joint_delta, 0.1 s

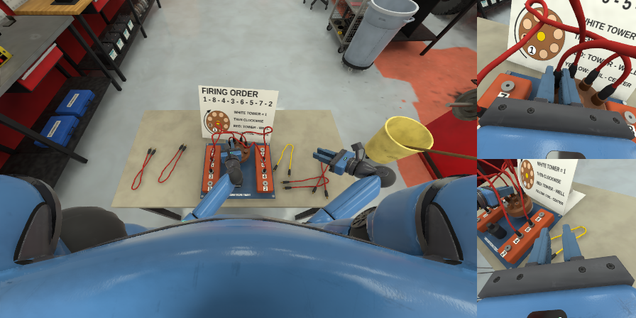R joints 53 0 114 67 -105 109, 430 -349 222, 65 61 -45, 68 -73 0, 23. L joints -37 -5 97 118 49 69, 545 48 127, 94 12 -33, 13 -99 0, 14. Torso joints 806. Base. Head 0 63. Camera 91 0 832, 46 0 -89, 0 -100 0

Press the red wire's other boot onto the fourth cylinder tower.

R500500502501499501500 L501500510519507481486 B500500500
